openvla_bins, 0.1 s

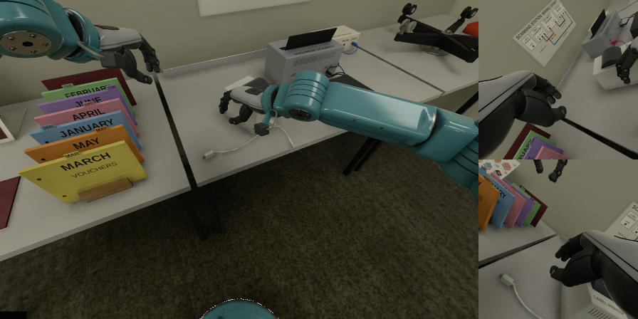R -17 -104 524, -33 44 84, -57 -80 19, 27, tips 18 50 120, 21 89 125, 4 95 128. L -200 -170 420, 4 40 92, -17 91 -38, 22, tips 18 -51 120, 21 -88 126, 4 -88 125. Base. Head 0 52. Camera 493, 0 -62 -79

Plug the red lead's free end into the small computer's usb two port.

128 128 128 128 128 128 72 128 128 128 128 128 128 128 128 128 128 128 128 128 128 128 59 128 128 128 128 128 128 128 128 128 124 140 127 128 128
